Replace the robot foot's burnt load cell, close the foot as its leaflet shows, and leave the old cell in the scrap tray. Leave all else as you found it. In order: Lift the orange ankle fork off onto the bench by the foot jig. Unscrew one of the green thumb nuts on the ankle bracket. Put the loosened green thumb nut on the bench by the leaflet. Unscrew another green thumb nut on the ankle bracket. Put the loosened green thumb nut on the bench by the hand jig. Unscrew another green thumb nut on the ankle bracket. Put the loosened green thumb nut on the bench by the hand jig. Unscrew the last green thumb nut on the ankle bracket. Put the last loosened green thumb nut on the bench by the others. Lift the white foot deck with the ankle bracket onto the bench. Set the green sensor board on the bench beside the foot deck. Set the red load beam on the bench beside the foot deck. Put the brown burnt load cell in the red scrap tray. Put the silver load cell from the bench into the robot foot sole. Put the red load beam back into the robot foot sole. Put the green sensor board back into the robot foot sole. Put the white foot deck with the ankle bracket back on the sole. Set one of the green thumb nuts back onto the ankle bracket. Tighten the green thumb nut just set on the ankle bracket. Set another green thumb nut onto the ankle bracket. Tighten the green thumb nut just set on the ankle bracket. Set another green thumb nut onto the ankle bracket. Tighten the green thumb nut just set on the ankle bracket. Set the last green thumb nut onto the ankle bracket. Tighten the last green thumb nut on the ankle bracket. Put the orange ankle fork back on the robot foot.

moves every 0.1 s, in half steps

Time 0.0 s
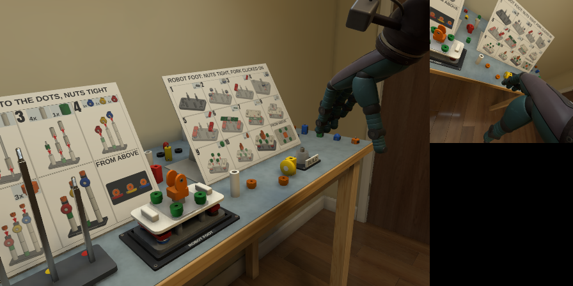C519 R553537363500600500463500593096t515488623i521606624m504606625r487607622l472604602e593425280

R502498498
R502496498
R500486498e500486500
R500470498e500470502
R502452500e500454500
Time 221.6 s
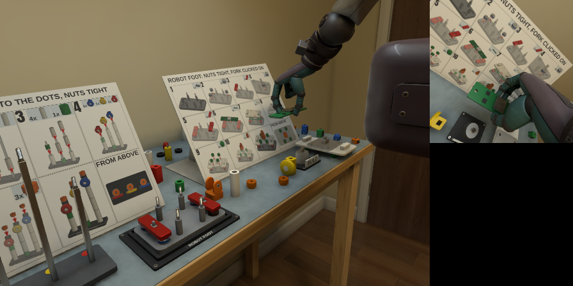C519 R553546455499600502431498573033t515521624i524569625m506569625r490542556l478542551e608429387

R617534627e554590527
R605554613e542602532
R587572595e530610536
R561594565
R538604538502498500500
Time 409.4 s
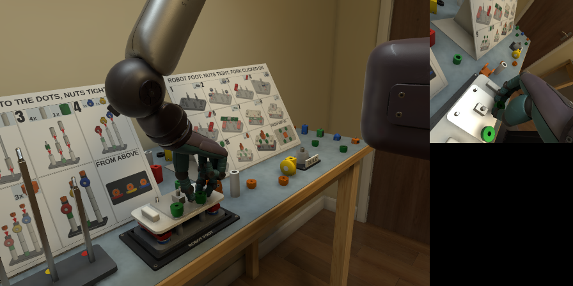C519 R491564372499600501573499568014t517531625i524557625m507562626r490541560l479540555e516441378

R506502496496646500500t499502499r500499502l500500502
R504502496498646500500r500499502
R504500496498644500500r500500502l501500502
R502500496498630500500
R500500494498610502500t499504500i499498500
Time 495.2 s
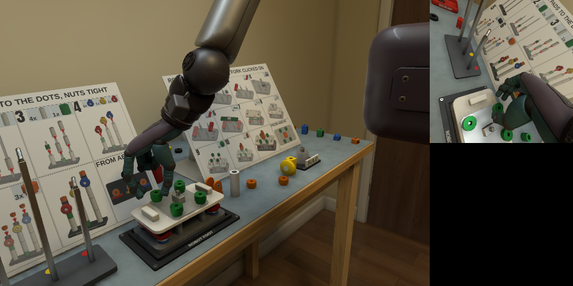C519 R469562372500600500400500499029t515525624i524569625m507569625r490540566l479539560e541436393

R512498510500346500500
R508498510500346500500
R506498510498346500500
R504500508498346500500
R504502504496348500500
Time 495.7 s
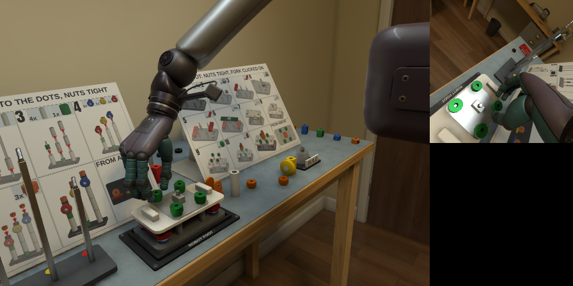C519 R471562373500600502454501411029t515525624i524569625m507569625r490540566l479539560e548455403

R502504502496360498500
R502506500496380498500
R502504500498420498500
hold
R502500500500484498500
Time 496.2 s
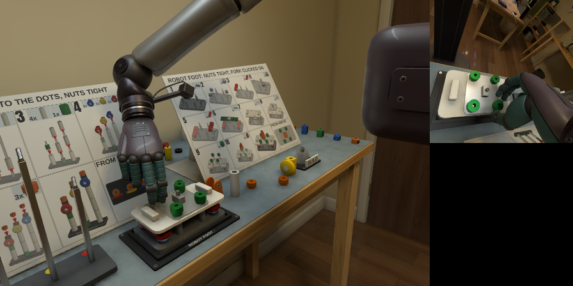C519 R471564374500600500527500404029t515525624i524569625m507569625r490540566l479539560e534464399

hold
hold
hold
Rt500505500i500495500m500495500
hold
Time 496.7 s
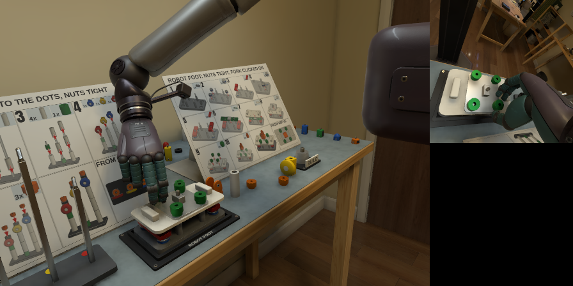C519 R471564374500600500529500404028t515526624i524568625m507568625r490540566l479539560e533464398

Ri499495500
Rt500504500i499495500m500495500
Rt500503499i499498499m500499499
Rt501514496i499494498m499495498r500500498l500501498
Rt503524491i499490496m499491495r500500497l500500497
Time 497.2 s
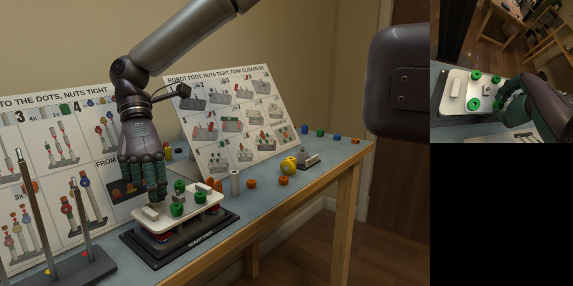C519 R471564374500600500529500404016t515531624i523561625m506563624r490540565l479539559e533464398

Rt503528489i498488496m499488495l501500497
R504498498500512500500i498487495m500487494r500500497l501500497
R506496498500532500500t503526489i498486495m500486494r500500497
R506496498500564500500t503527488l500500498
R506498498500598502500t503528488r500500497l500500498
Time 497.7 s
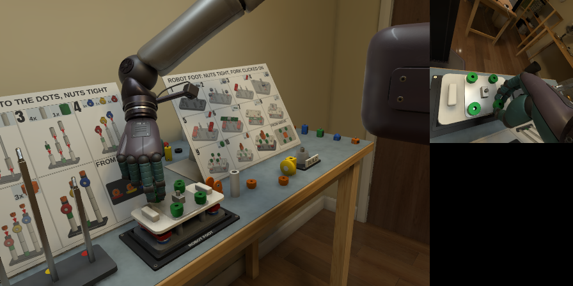C519 R471564374501600500508500400013t514532623i524559624m507562624r490540561l479539555e536463400

R506498498500624502500l500500498
R504498496500638502500t504526490i497489496m499487495r500501497l500501498
R502498496500646500500t505524491i498491497m499488495l500501498
R502498496498648500500t505522492i498492497m499489496r500501498
R500498496498648502500t505520493i499493497m499490496r499501498l500501499
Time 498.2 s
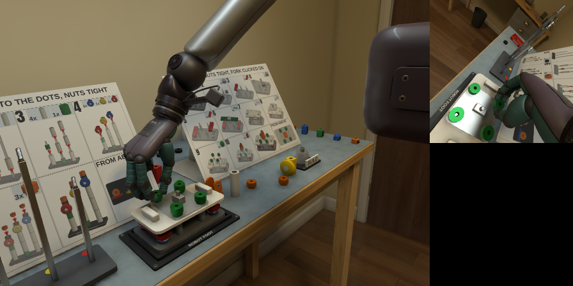C519 R471564373501600500423501436014t514532624i524559624m507562624r491541557l479540552e551452403

R500498496500648502500t504518494i499494498m499491497l500501499
R500498496500648502500t504517495m499492497r499501499e413410431
R500498498502648502500r500502499l500501499
R500498500502648500500t505518494i499495498e379448411
R502498502504648498500t506518494i499496499m500493497
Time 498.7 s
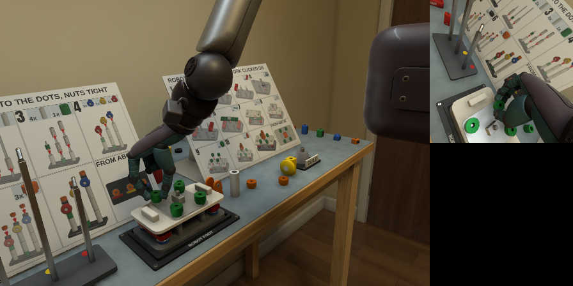C519 R470564373500600498405500532014t513531624i523558624m506561624r490543556l478542551e536436391

R502498502504648498500e387490415
R502498502504648498500t505520493
R502498502504648498500i499494498m500493497e413524439
R502498502502648498500
R502498500502646496500
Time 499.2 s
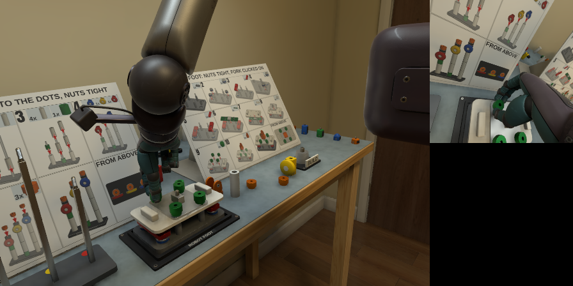C519 R470564374499600499479500598014t515531624i524559625m507561624r490543556l478542551e517437377

R504498500500646496500
R504498500500648498500e462564494
R504500500500648498500
R504500500500648498500
R504498502500648498500t504518494
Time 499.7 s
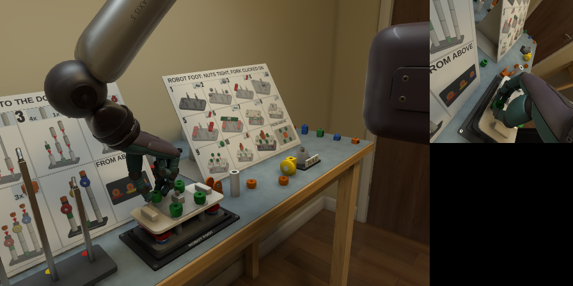C519 R470564374499600500572500569014t515531624i524559625m507561624r490543556l478542551e510448376

R506498502500648498500
R506498502500648500500
R506500500498648500500
R506500500498648500500
R504498498498640500500
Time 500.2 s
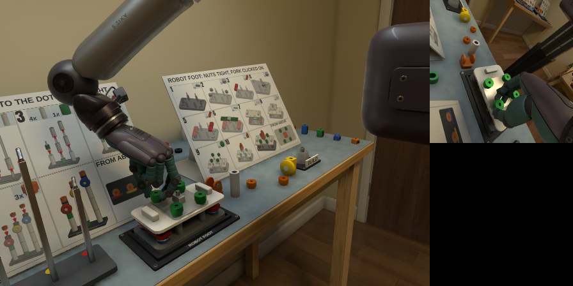C519 R471564374500600500597500475014t515531624i524559625m507561624r490543556l478542551e512459382

R502498498498626500500
R502498498498596500500t503519493e549522547
R502498498498560500500
hold
Rt503520493i498493497m499492497
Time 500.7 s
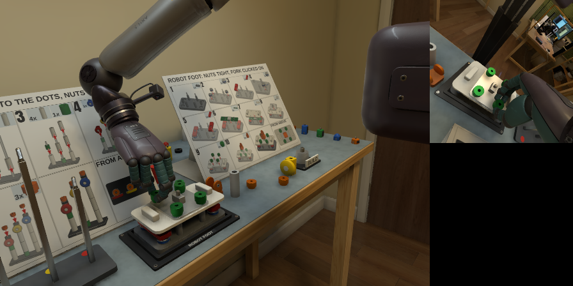C519 R471564374500600500571500430014t516532624i524559625m507562624r490543556l478542551e520463390

Ri498492497m499491497
Rt503521493
R502498498500500500500t502516495i499493498m500493497
R502498498500496500500t500505499i500498499m500498499
R502496498500488500500t500499500i500501500m500501500
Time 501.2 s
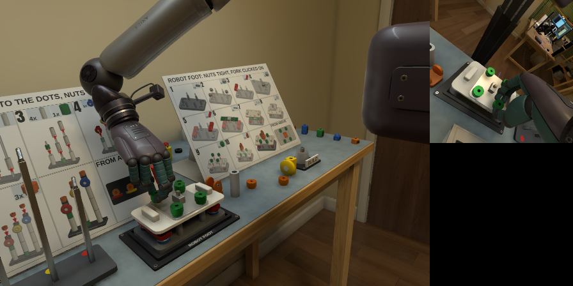C519 R471564374500600500571500430015t516531624i524560625m506562625r490543556l478542551e521463390

R502490500500466500500t500497500i500503500m500504500
R502486500500438502500t500496500i500505500m500505500
R502488500500404502500
R502492500502376500500
R502496498502356500500t499498500i500503500m500502500r500499502l500499501
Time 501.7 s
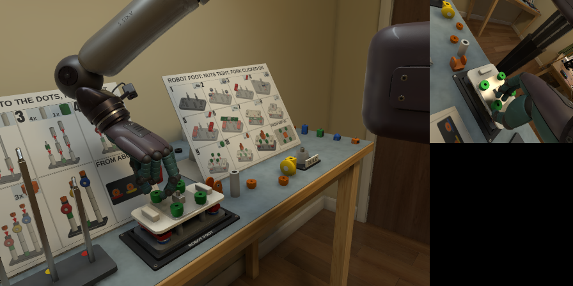C519 R471562374499600500598501479024t516527624i524565625m506567625r490543556l478542551e515460385

R502498500502348500500r500498506l501498505
R502498500502344500500r500498504l500498504
R502498500502344498500i500502500r500498506l501498506
R502496500502344498500r500499505
R502496498502344500500r500499505l501499504
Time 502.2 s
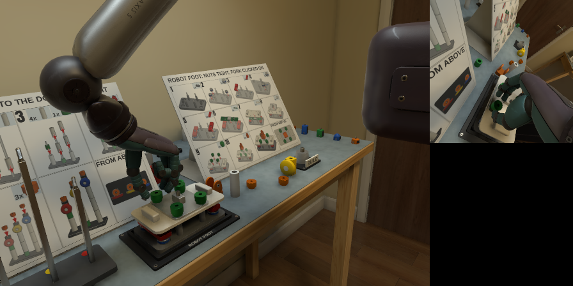C519 R470562374500600500565500576028t515525624i524568625m506568625r490540564l479539558e511450378

R502496498500344500500r500500502
R504498498500344500500r500500501
R504498496500344500500r500500501
R504498496500344500500
R506498494500344500500e572456537
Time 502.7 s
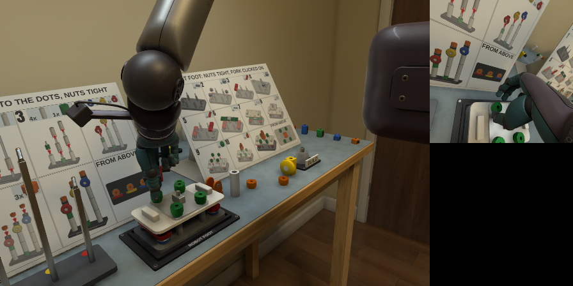C519 R470562374500600500463500593028t515525624i524569625m506568625r490540566l479539559e518437379

R508498494500344500500
R508500494500344500500
R510500496498344500500e615506579
R510500496498342500500
R512500500498344502500
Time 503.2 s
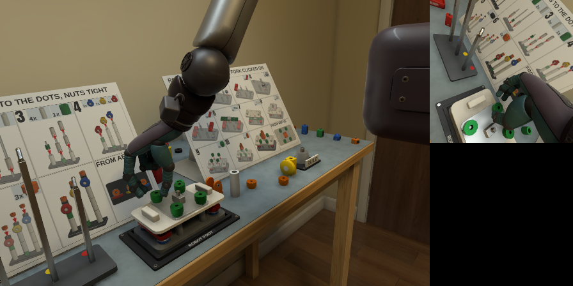C519 R469562372501600499400501510028t515525624i524569625m506568625r490540566l479539559e536434390

R512498506500344502500
R512498510500344502500e589604573
R510498512500344502500
R508500510500344502500
R506502506498346500500
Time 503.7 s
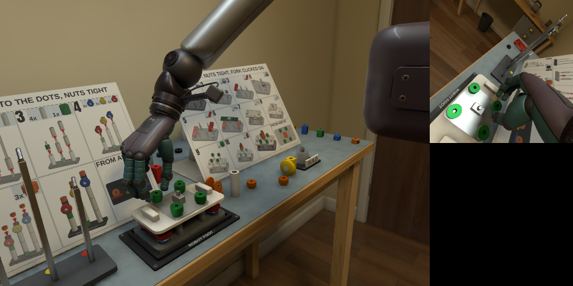C519 R470562373500600501445501416028t515525624i524569625m506568625r490540566l479539559e551452403

R504504504498348500500
R502506502498360498500
R502506500498380498500
R502504500498420498500
R502502500
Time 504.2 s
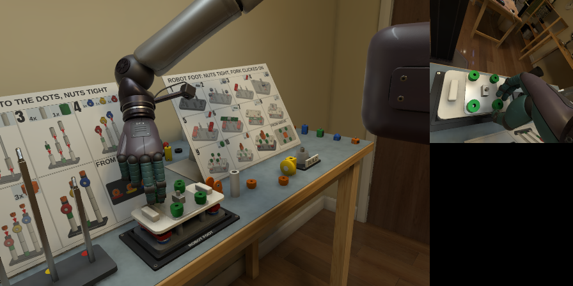C519 R470564374499600500525500403028t515525624i524569625m506568625r490540566l479539559e535464399

R504500500500484498500
hold
hold
hold
Rt500504500i500492500m500496500
hold
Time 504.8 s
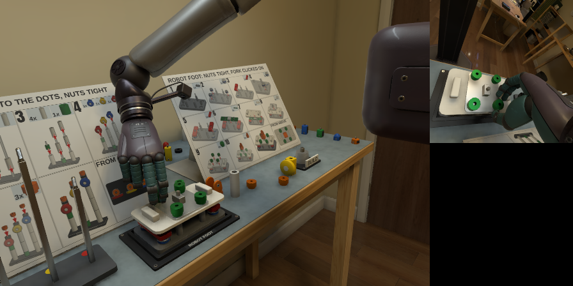C519 R471564374500600500529500404027t515526624i524567625m506568625r490540566l479539559e533464398

Rt500504500i500497500m500496500
Rt500504500i500498500m500496500
Rt500504500i500501500m500496500
Rt500505499i499498500m500499500
Rt502517494i498492498m500494497r500500497l500501498
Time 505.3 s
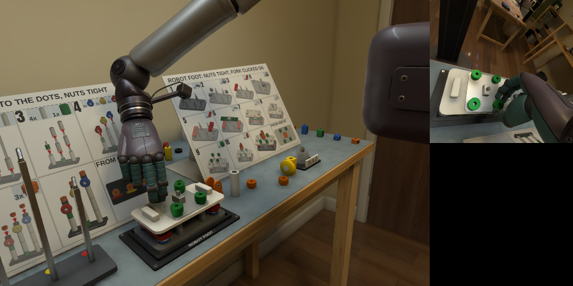C519 R471564374500600500529500404018t515530624i523563625m506563625r490540566l479539559e533464398

Rt503529487i498486495m499488493l501500497
R502500498500510500500t504531486i498485494m499486493r500500497
R504498498500530500500t504531486i498483494m499485493r500500497l501501497
R506498498500564500500m500486494r500500497l500500498
R506498496500598500500i497484494l500500498
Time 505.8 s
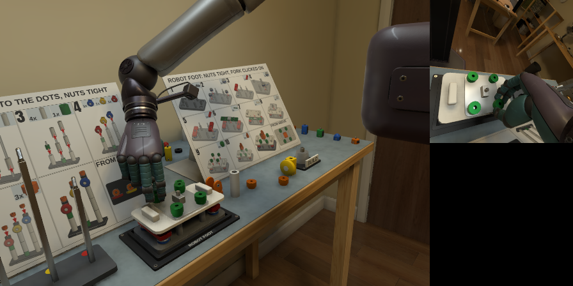C519 R471564374500600500509500400013t515533623i524560625m505561624r490540561l479539555e536463400

R506498496500624500500t503529488i497486495m500487495r500500497l500500498
R506498496500640500500t503525490i497488496m500490496l500501498
R504498496498646502500t503522492i498490496m500491496r500501497l500501498
R502500496498648502500t503518494i498492497m500493497l500501498
R500500494498648502500t503516495i499493498m500494498
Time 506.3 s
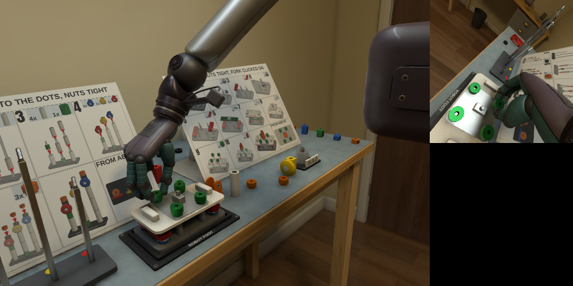C519 R471564373500600500423500436014t514532624i524561625m506561624r490541558l479540552e551452403

R500498494500648500500t502514496i499494498m500495498r499501499l500501499
R500498496500648500500
R498498498502648500500t503516495l500501499e387426419
R498498500502648502500t504518494r500501499
R500500502504648500500t505520493m500494497
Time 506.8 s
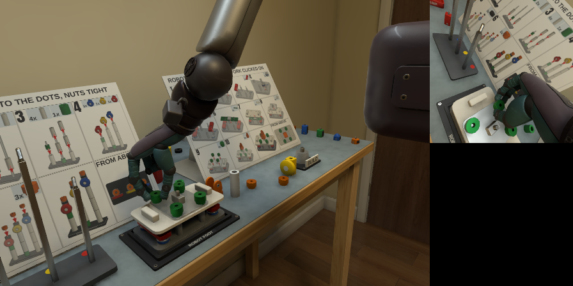C519 R470564373500600498405500532015t513530624i524559624m506561624r490542556l478542551e537436391

R502500504504648498500t506521493r500501499
R500498504504648498500t506523492i499494498m500492497r500501499e395506421
R502498504504648498500t506525491i498493498m500491497
R502500502502648498500t505526490i498492497m500491496
R504498502502646496500
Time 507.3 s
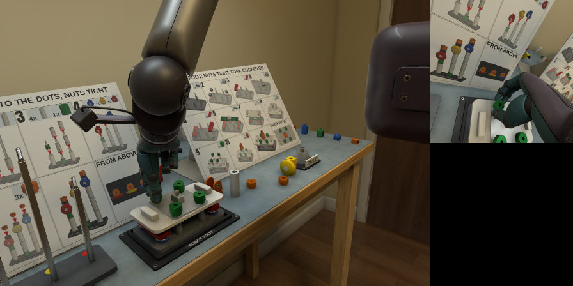C519 R470564374499600499478500598014t515531624i523559624m506560624r490543556l478542550e517437378

R504500500500648496500t505524491m500492496e452558481
R504500502500648498500t504523492m500492497
R506500502500648498500t504522493i499493498m500493497
R506498500500648498500i499494498
R506498500500648498500i499495498
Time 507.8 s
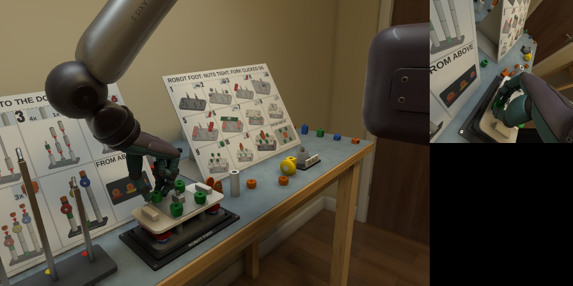C519 R470564374499600500572500569013t516532624i523559624m506561624r490543556l478542550e510448376

R506500500498648498500t502519493
R506500500498646500500t502517494
R506500498498646500500i499495498
R506500498498648500500t502518494i499494498
R504498496498640500500t502520493i499493498m500491497
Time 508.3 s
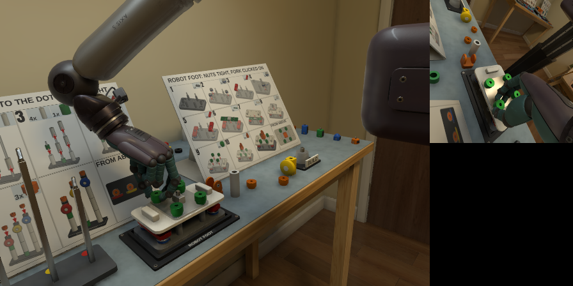C519 R471564374499600501597501475013t516532624i523559624m506561624r490543556l478542550e512459382

R502500496498626500500t501521492m499491496
R500498496498596500500e549524547
R500500496498560500500t501520493
Rt501519493
hold
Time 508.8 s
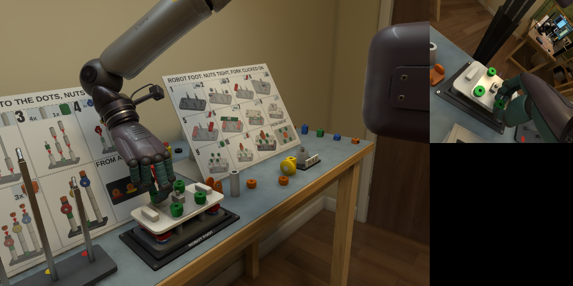C519 R471564374500600500571500430013t516533624i524560625m505562624r490543556l478542550e521463390

hold
hold
R502498498500496500500t500514495i499494498m500493497
R502496498500488500500t500505498i500498499m500498499
R500490498500464500500t500499500i500501500m500501500
R500486498500438500500t500497500i500504500m500503500
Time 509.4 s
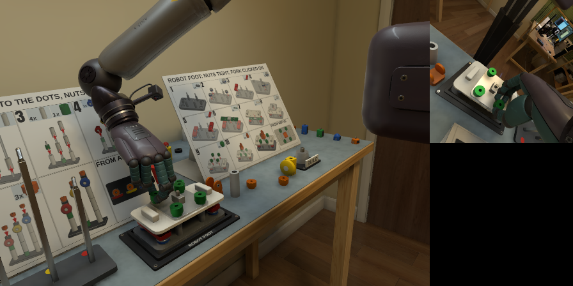C519 R471564374500600500575500434015t517531624i524560625m505562625r490543556l478542550e520463390

R502486498500402500500t500496500i500505500m500505500
R502490498500374500500t498495500i500507500m500506500r500498504l501498502
R502496500500356500500t498496500r500499503l501498505
R502496500502346500500i500503501m501502501r500498507
R502496500502344500500r500499504l500499506
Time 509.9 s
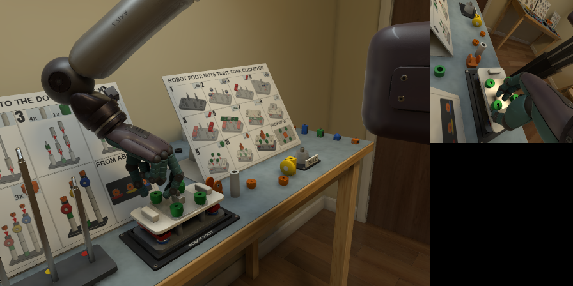C519 R471563373499600499599501510028t516525624i524568625m505568624r490541560l479540554e512458382

R502496502502342500500
R502498502502344498500r500500502l500500504
R502496500502344498500r500500502
R502496498502344500500r500500502
R502496498500344500500r500500502
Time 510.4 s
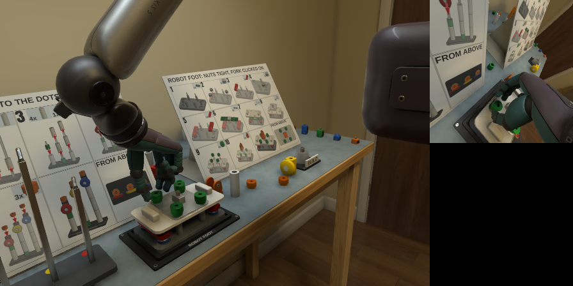C519 R470563374500600500537500593029t515525624i524568626m506568626r490540564l478539559e512445378

R504498496500344500500r500500502
R504498496500342500500e558444523
R506498496500342500500
R506498494500344500500e587468553
R508498494500344500500
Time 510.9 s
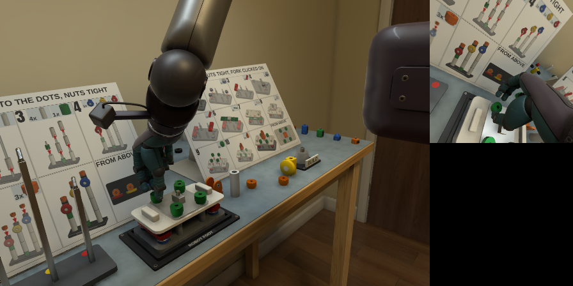C519 R469562374500600500435500576029t515525624i524568626m506568626r490540566l479539560e524434382

R510498496500344500500
R510498498500344500500
R510498502500344500500
R512500506500344500500e617586587
R512500510500344500500e589606575
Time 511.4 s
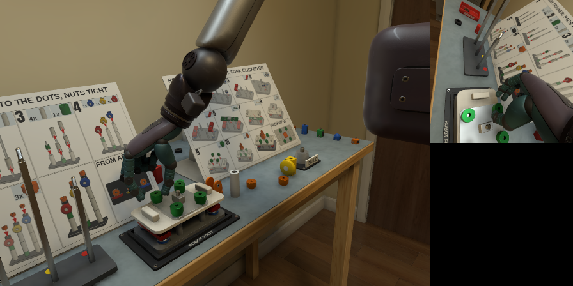C519 R470562372501600500403501477029t515525624i524568626m506568626r490540566l479539560e545439397

R508498512500344502500e545608553
R506498510498344502500
R504500508498344500500
R504502504498348500500
R502506502498360498500
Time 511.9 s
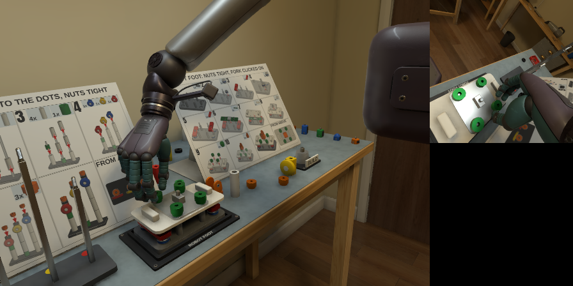C519 R471563373500600501475501403029t515525624i524568626m506568626r490540566l479539560e545458402

R502508502498380498500
R500506500498420498500
R500502500498456498500
hold
hold
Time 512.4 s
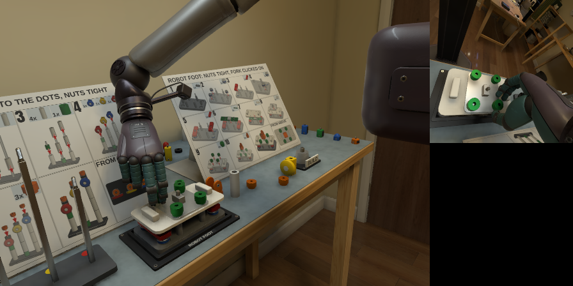C519 R471564373500600500529500404029t515525624i524568626m506568626r490540566l479539560e532464398

hold
hold
R502498500t500504501i500494500m500495500
hold
Rt500504500i500494500m500494500
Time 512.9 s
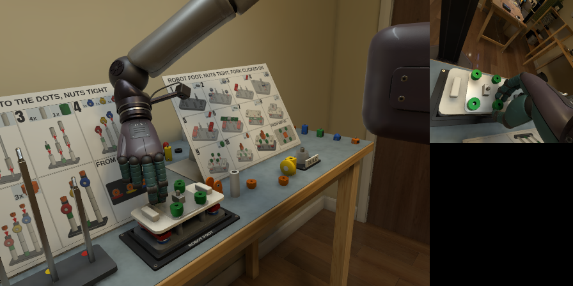C519 R471564374500600500530500405021t515528625i524563626m506564626r490540566l479539560e532464398

Rt500506500m500496500
Rt500509497i499495498m500496498r500500499l500500499
Rt502521493i498489497m500491496r500500497l500500498
Rt503530487i497485494m499487493l501500497
Rt503526489i498487495m499488494r500500497
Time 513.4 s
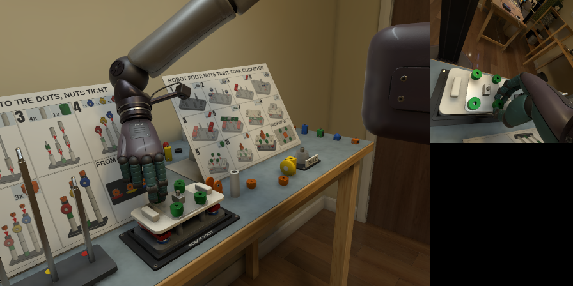C519 R471564374500600500530500405013t515532624i524560625m506561625r490540563l479539557e532464398

R504498498500512500500t503525491i498487495m499488495r500500497l501501497
R504498498500532500500t503523492i498488496r500500497
R506498498500564500500t503522492i497489496m500490496r500500497l500500498
R506498498500598500500t503519494i498491497m500492497r500500497l500500498
R506498498500626500500t502515496i498493498m500494498l500500498
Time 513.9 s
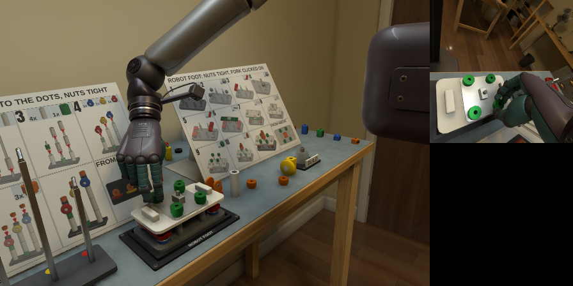C519 R471564374501600500493500400013t515532624i524560625m506561625r490540559l479540554e538462401

R506498498500640502500t502512496i499494498m500496498r500501497l500501498
R504498496500646502500t502510497i499496499m501497499l500501498
R502498496500648502500t502507498i499497499m501497499
R502498496498648500500t502509498r499501499l500501499
R500498496498648500500t503511497i499496498m500496498
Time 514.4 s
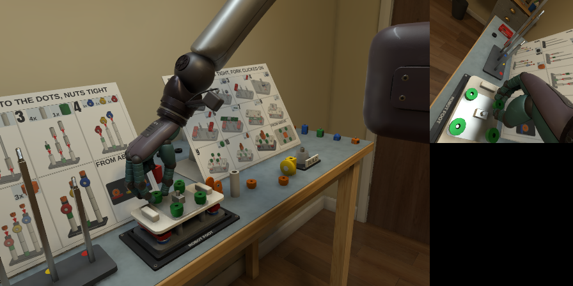C519 R471564373501600500412501452015t514530624i524560625m506561625r490541557l478542551e551448402

R500498496500648502500t503512496r499502499
R500498498502648502500i499496499e391428421
R500498500502648500500t504517495i499495499m500495498
R502498502504648500500t506523492i498493498m499492497e379472413
R502498502504648498500t506526491i498492497m499491496
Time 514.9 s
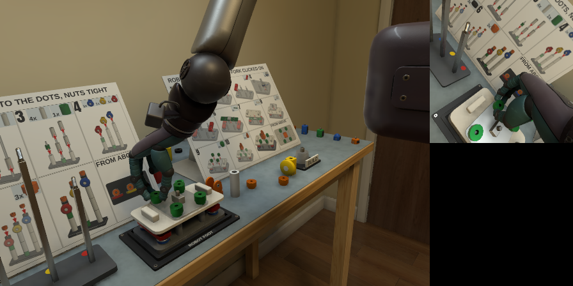C519 R470564373499600498414500551014t514530624i523558625m506560624r490543556l478542551e532435388

R502498502504648498500t506525491e399508425
R502498502504648496500t505523492m500492497
R502498500502648496500t505521493i499493497m500493497e427538453
R502498500502648498500t504520494i499494498m501494498
R504498500500648498500t504518495m501495498
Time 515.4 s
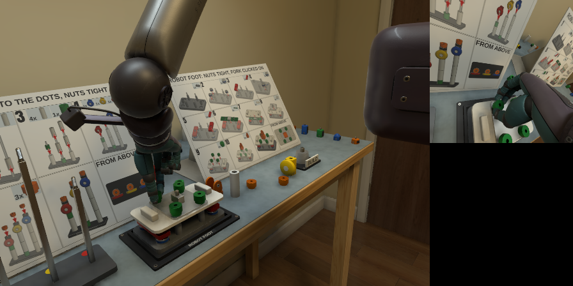C519 R470564374499600500499500600014t515530624i523559625m506560625r490543556l478542551e515439377

R504498500500648498500t504517495i499495499
R504500500500648498500t504515495m500496498
R504500500500648498500t503513496i500497499m500497499
R504500502500648498500t503511497
R504500502498648500500i499497499m500497499
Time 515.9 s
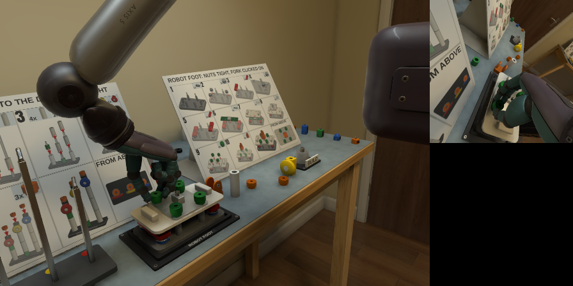C519 R470564374500600500585500553015t515530624i524559625m506561625r490543556l478542551e509451377

R504500502498648500500t503512497
R504500502500648500500t504514496i499496499m500496498
R506500500500648500500
R504498500498640500500
R502498498498626500500t503513496i499495498
